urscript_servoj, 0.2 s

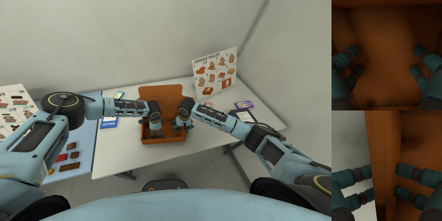R joints 42 32 -66 94 50 -88 -37, 441 -127 23, 0 -1 -100, -1 100 -1, 15, tips 19 -15 106, 19 17 107, -19 16 107, -19 -15 106. L joints 79 14 -116 83 82 -61 -109, 439 29 17, 0 -1 -100, 100 -4 0, 78, tips 19 47 131, 19 -47 131, -19 -46 131, -19 47 131. Torso joints 761. Base. Head -4 54. Camera 126 -5 652, 59 -4 -81, -7 -100 0
servoj([0.7384, 0.5528, -1.1541, 1.6342, 0.8780, -1.5358, -0.6400]) # right
rq_move(220) # right
set_thumb([0.019, -0.015, 0.106]) # right
set_index([0.019, 0.017, 0.107]) # right
set_middle([-0.019, 0.016, 0.107]) # right
set_ring([-0.019, -0.015, 0.106]) # right
servoj([1.3872, 0.2420, -2.0163, 1.4494, 1.4333, -1.0593, -1.8966]) # left
rq_move(76) # left
set_thumb([0.019, 0.047, 0.131]) # left
set_index([0.019, -0.047, 0.131]) # left
set_middle([-0.019, -0.046, 0.131]) # left
set_ring([-0.019, 0.047, 0.131]) # left
set_torso([0.761])
set_base([0.000, 0.000, 0.0000])
set_head([-0.0704, 0.9366])

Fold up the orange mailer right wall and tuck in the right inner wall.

servoj([0.7425, 0.5589, -1.1473, 1.6392, 0.8848, -1.5409, -0.6427]) # right
rq_move(255) # right
set_thumb([0.019, -0.009, 0.101]) # right
set_index([0.019, 0.005, 0.099]) # right
set_middle([-0.019, 0.005, 0.099]) # right
set_ring([-0.019, -0.006, 0.099]) # right
servoj([1.3752, 0.2387, -2.0257, 1.4365, 1.4261, -1.0534, -1.8957]) # left
rq_move(77) # left
set_index([0.019, -0.046, 0.131]) # left
set_middle([-0.019, -0.047, 0.131]) # left
set_base([0.000, 0.000, 0.0003])
